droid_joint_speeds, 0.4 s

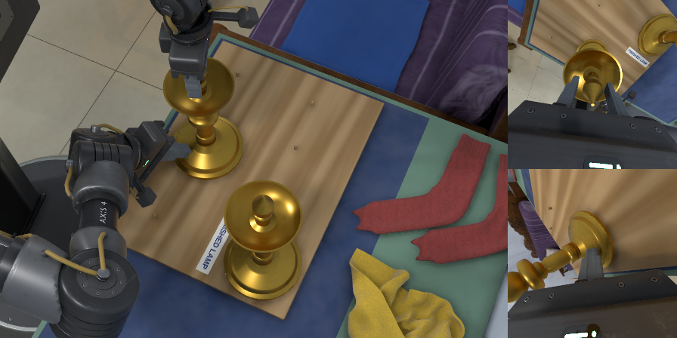R joints 77 9 -115 123 -31 -61 32, 403 68 828, 47 55 -69, -44 -53 -72, 0. L joints 111 17 -92 117 -85 19 21, 436 105 1030, 1 0 -100, 18 -98 0, 48. Torso joints 706. Camera 710 -479 1983, -13 42 -90, 96 28 -1

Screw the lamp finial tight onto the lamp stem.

[0.00, 0.00, 0.00, 0.00, 0.00, 0.00, 0.00, 1.00, 0.00, 0.00, 0.00, 0.00, 0.00, -0.01, 0.00, 0.70, 0.000]
